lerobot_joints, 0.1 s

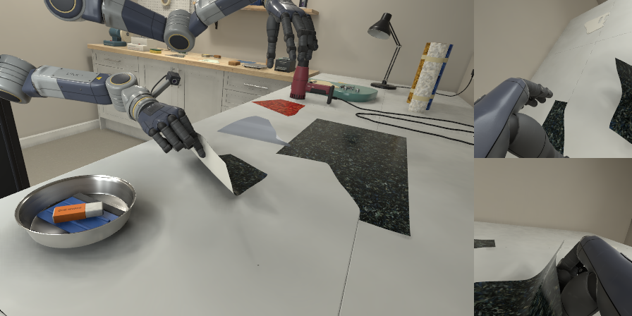R joints -80 52 73 70 -116 -34 100, 616 64 58, 71 10 -69, 62 -57 55, 0, tips 21 44 80, 17 48 125, 6 44 75, -10 40 66, -22 39 60. L joints 35 83 -43 46 85 -77 -42, 690 259 231, 18 -18 -97, -69 68 -26, 96, tips 15 12 123, 21 -106 124, 4 -106 125, -13 -107 122, -28 -104 102. Torso joints 593. Camera 897 -363 282, -39 83 -41, 88 46 9
{"right_j1.pos": -80.5, "right_j2.pos": 51.5, "right_j3.pos": 73.3, "right_j4.pos": 69.6, "right_j5.pos": -115.6, "right_j6.pos": -34.0, "right_j7.pos": 99.6, "right_grip.pos": 0, "right_thumb_x.pos": 20.8, "right_thumb_y.pos": 44.2, "right_thumb_z.pos": 80.4, "right_index_x.pos": 17.1, "right_index_y.pos": 48.2, "right_index_z.pos": 124.7, "right_middle_x.pos": 5.9, "right_middle_y.pos": 43.9, "right_middle_z.pos": 74.7, "right_ring_x.pos": -10.1, "right_ring_y.pos": 40.2, "right_ring_z.pos": 66.2, "right_little_x.pos": -22.3, "right_little_y.pos": 38.7, "right_little_z.pos": 59.6, "left_j1.pos": 34.6, "left_j2.pos": 83.0, "left_j3.pos": -43.0, "left_j4.pos": 45.6, "left_j5.pos": 84.6, "left_j6.pos": -77.1, "left_j7.pos": -42.2, "left_grip.pos": 100, "left_thumb_x.pos": 15.1, "left_thumb_y.pos": 12.0, "left_thumb_z.pos": 123.1, "left_index_x.pos": 21.1, "left_index_y.pos": -105.7, "left_index_z.pos": 124.2, "left_middle_x.pos": 4.0, "left_middle_y.pos": -106.2, "left_middle_z.pos": 125.3, "left_ring_x.pos": -12.5, "left_ring_y.pos": -106.9, "left_ring_z.pos": 121.5, "left_little_x.pos": -28.1, "left_little_y.pos": -104.4, "left_little_z.pos": 102.2, "t1.pos": 592.6}

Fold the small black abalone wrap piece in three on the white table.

{"right_j1.pos": -80.1, "right_j2.pos": 52.4, "right_j3.pos": 73.4, "right_j4.pos": 69.2, "right_j5.pos": -115.3, "right_j6.pos": -33.3, "right_j7.pos": 97.8, "right_grip.pos": 0, "right_thumb_x.pos": 20.9, "right_thumb_y.pos": 43.9, "right_thumb_z.pos": 79.9, "right_index_x.pos": 16.6, "right_index_y.pos": 47.6, "right_index_z.pos": 124.6, "right_middle_x.pos": 5.9, "right_middle_y.pos": 43.9, "right_middle_z.pos": 74.6, "right_ring_x.pos": -10.1, "right_ring_y.pos": 40.1, "right_ring_z.pos": 66.6, "right_little_x.pos": -22.0, "right_little_y.pos": 38.7, "right_little_z.pos": 60.3, "left_j1.pos": 34.5, "left_j2.pos": 83.0, "left_j3.pos": -43.0, "left_j4.pos": 45.6, "left_j5.pos": 84.6, "left_j6.pos": -77.1, "left_j7.pos": -42.3, "left_grip.pos": 100, "left_thumb_x.pos": 15.1, "left_thumb_y.pos": 12.0, "left_thumb_z.pos": 123.1, "left_index_x.pos": 21.1, "left_index_y.pos": -105.7, "left_index_z.pos": 124.2, "left_middle_x.pos": 4.0, "left_middle_y.pos": -106.2, "left_middle_z.pos": 125.3, "left_ring_x.pos": -12.5, "left_ring_y.pos": -106.9, "left_ring_z.pos": 121.5, "left_little_x.pos": -28.1, "left_little_y.pos": -104.4, "left_little_z.pos": 102.2, "t1.pos": 592.6}
